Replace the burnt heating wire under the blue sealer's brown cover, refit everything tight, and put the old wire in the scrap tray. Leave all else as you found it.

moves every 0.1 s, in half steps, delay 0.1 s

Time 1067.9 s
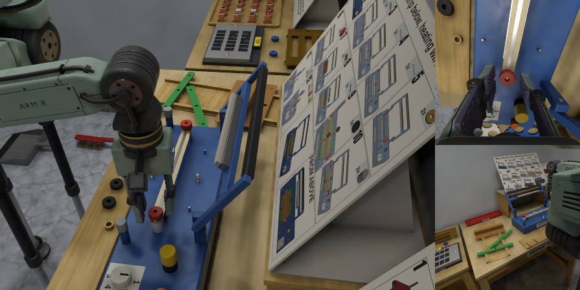C540 R468638372500600500600500501035e380593384

R500508500
R500506500
hold
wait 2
R500500500500500500464
hold
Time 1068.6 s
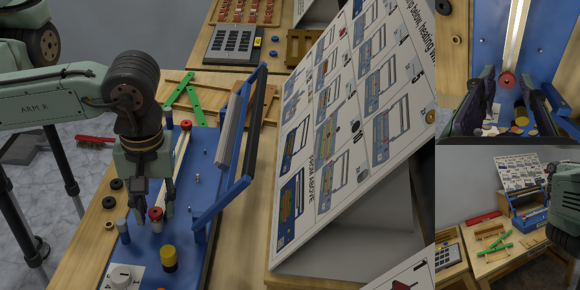C540 R468640372500600500600500501036e380593384

hold
hold
hold
hold
hold
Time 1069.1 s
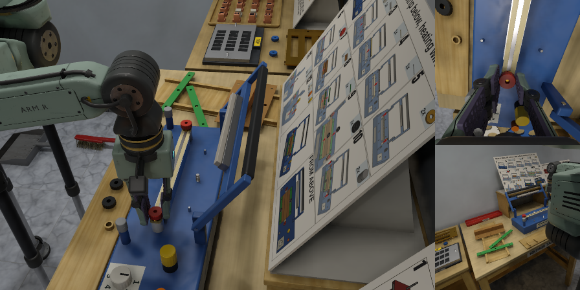C540 R468640372500600500600500501023e380594384

hold
hold
R500500500
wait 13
R500500500500508500500
R500500500500520500500
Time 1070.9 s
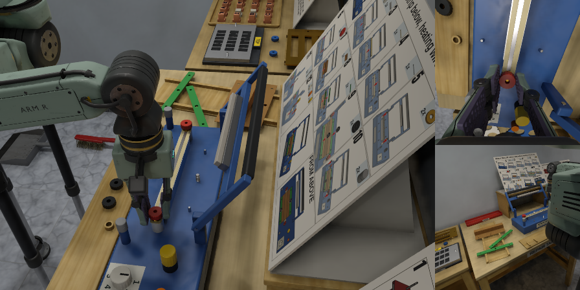C540 R468640372500600500600500501022e380594384

R500500500500528500500
R500500500500530500500
R500500500500532500500
R500500500500532500500
R500500500500532500500
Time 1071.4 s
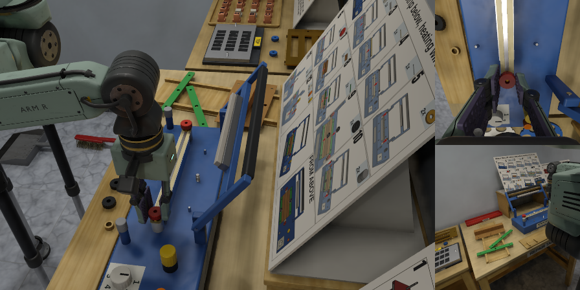C540 R468640372500600500598500478022e380593384

R500500500500532500500
R500500500500532500500
R500500500500528500500
R500500500500518500500
R500500500500514500500
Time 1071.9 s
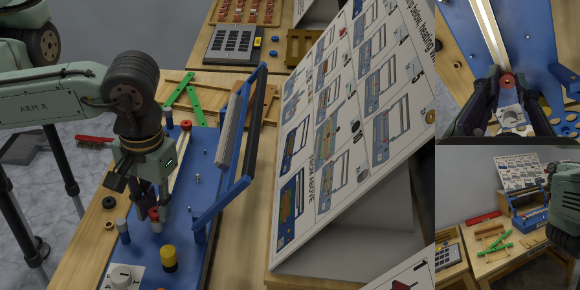C540 R468640372500600500588500452022e380593384

R500500500500512500500
R500500500500512500500
R500500502500512500500
R500500502500512500500
R500500500500512500500
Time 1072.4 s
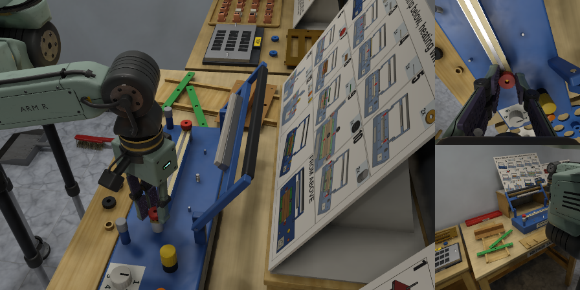C540 R468640372500600500582500443022e380593384

R500500500500512500500
R500500500500512500500
R500498500500512500500
R500498500500512500500
R500498500500512500500
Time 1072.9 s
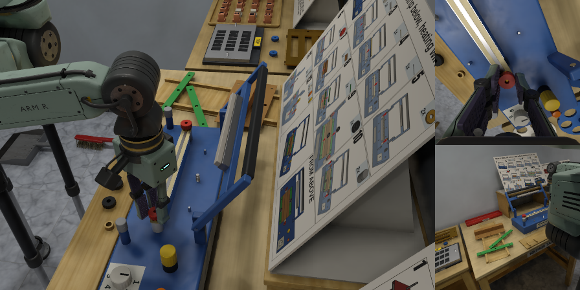C540 R468640372500600500576500436022e380593384

R500498500500512500500
R500498500500512498500
R500498500500512498500
R500498500500512500500
R500498500500512500500
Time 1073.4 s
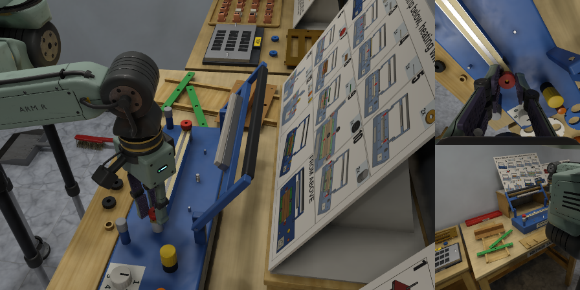C540 R468640372500600500570500429022e380593384

R500498500500518500500
R500498500500526500500
R500498500500530500500
R500498500500524500500
R500498500500514500500
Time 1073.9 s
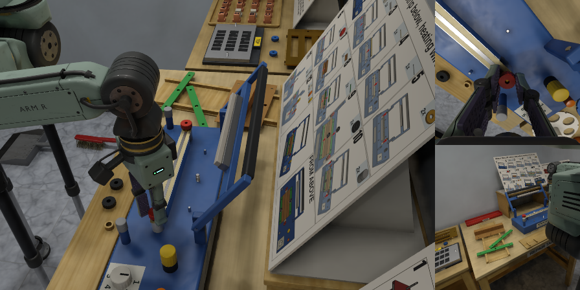C540 R468640372500600500556500417022e380592384

hold
hold
R500498500500506500500
R500498500500532500500
R500498500500560500500
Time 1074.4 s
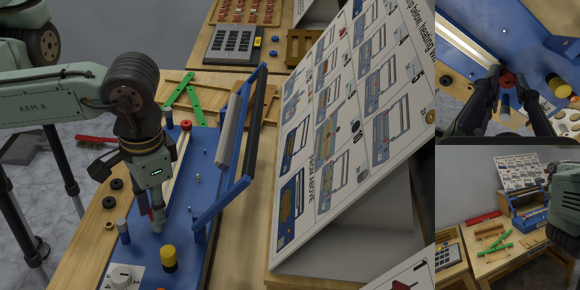C540 R468640372500600500551500414022e380592384

R500498500498572500500
R500498498498574500500
R500498498500574500500
R500498500500574500500
R498498500500556500500
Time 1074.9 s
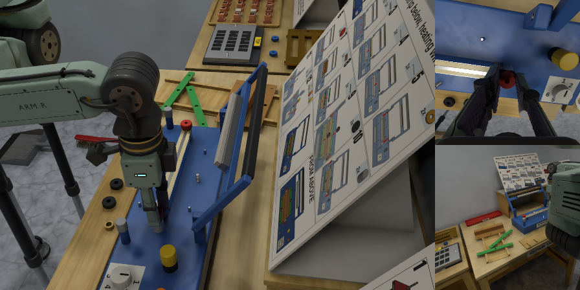C540 R468640372500600500493500400022e380591384

R498498500500534500500
R498498500500528500500
R498498500500526500500
R500498500500526500500
R500498500500526500500
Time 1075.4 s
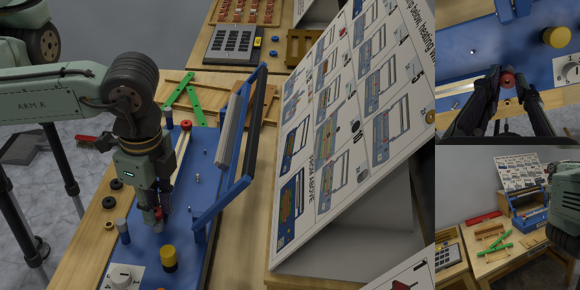C540 R468640372500600500458500409022e379590384

R500498500500526500500
R500498500498526500500
R500498500498524500500
R500498500500518500500
hold
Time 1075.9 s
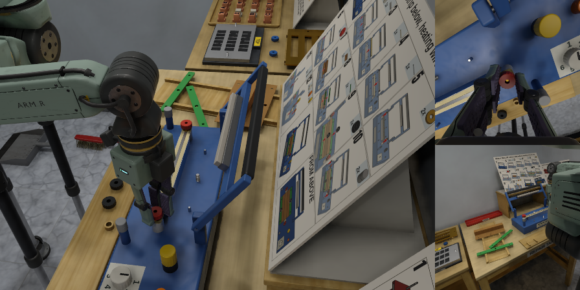C540 R468640372500600500439500421022e379589385

hold
R500500500500500500514
hold
hold
hold
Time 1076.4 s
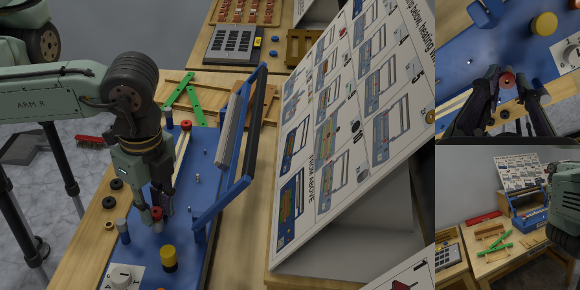C540 R468640372500600500437500423028e379589385

hold
hold
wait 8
R500500500500486500500
R500500500500462500500
R500500500500444500500
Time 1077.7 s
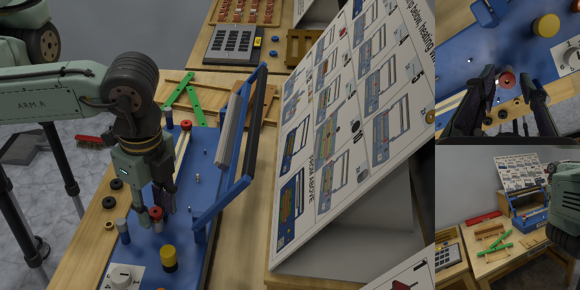C540 R468640372500600500444500417036e379590385

R500500500500440500500
R500500500500438500500
R500500500500440500500
R500500500500440500500
R500500500500440500500
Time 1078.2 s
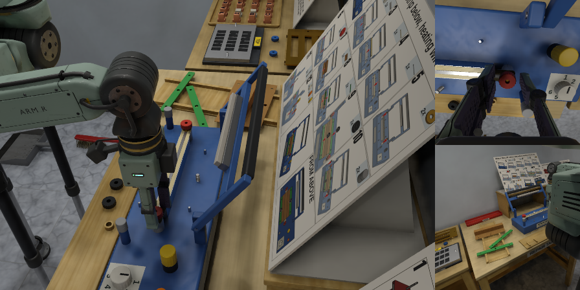C540 R468640372500600500498500400036e380595383

R502500500500440500500
R500500500500440500500
R500500500500440500500
R500500500500438500500
R500500500500438500500
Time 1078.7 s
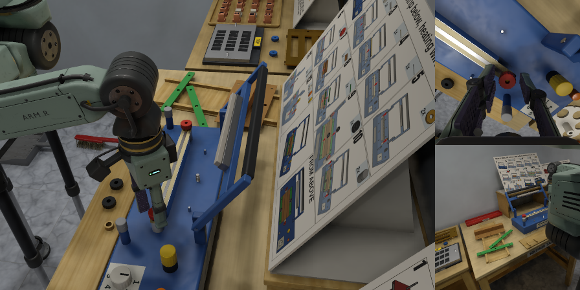C540 R468640372500600500553500415036e381599383

R500500500498440500500
R500500500498440500500
R500500502500440500500
R500502500500440500500
R500502500500440500500
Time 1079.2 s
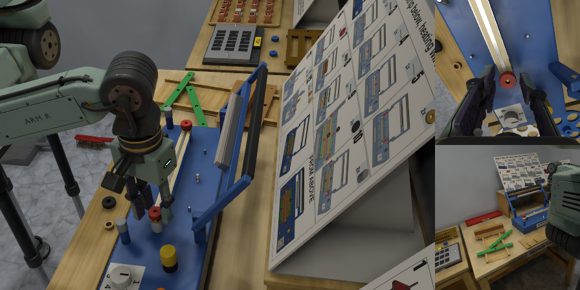C540 R468640372501600500591500458036e381603382

R500500500500440500500
R500500500500438500500
R500500500500438500500
R500500500500440500500
R500500500500440502500
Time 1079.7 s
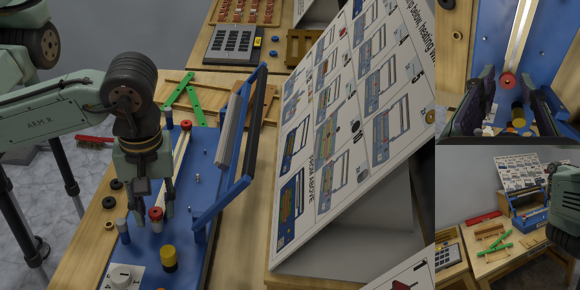C540 R468640372501600500599499515036e382606382

R500500500500440502500
R500500500500440500500
R500500500500440498500
R500500500500438500500
R500500500500452500500
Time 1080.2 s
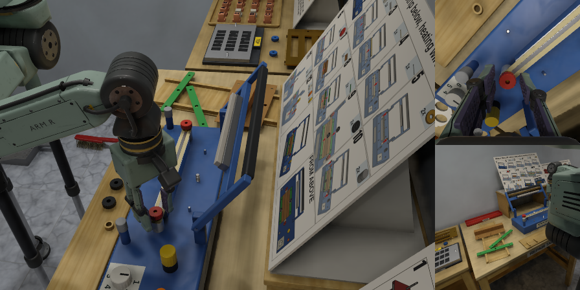C540 R468640372500600500575500567036e383608382

R502500500500478500500
hold
hold
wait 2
R498500500
hold
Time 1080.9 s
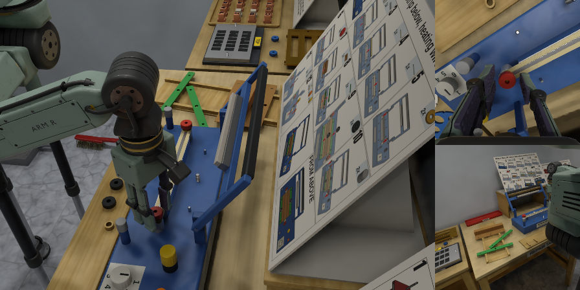C540 R468640372500600500563500578036e384609381

hold
hold
R500500500500500500464
hold
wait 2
R500500498
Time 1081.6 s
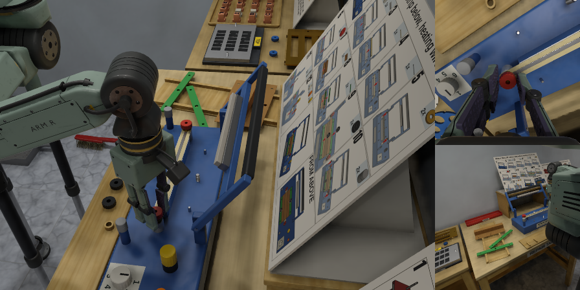C540 R468640372500600500563500578024e384609382

hold
hold
hold
R500500500
hold
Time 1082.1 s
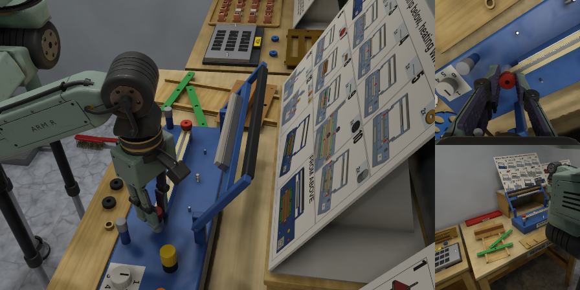C540 R468640372500600500563500578022e384609382

hold
hold
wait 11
R500500500500518500500
R500500500500548500500
R500500500500570500500
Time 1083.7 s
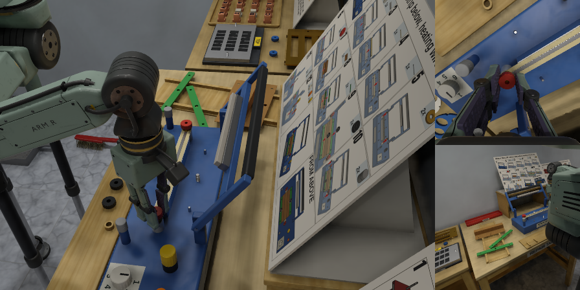C540 R468640372500600500570500571022e384609381

R500500500500566500500
R500500500500548500500
R500500500500532500500
R500500502500528500500
R500500500500528500500
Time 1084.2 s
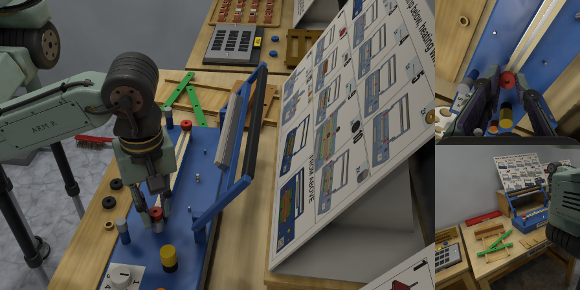C540 R468640372500600500594500534022e384610381

R500500500500492500500
hold
hold
hold
hold
R500500500500500500515
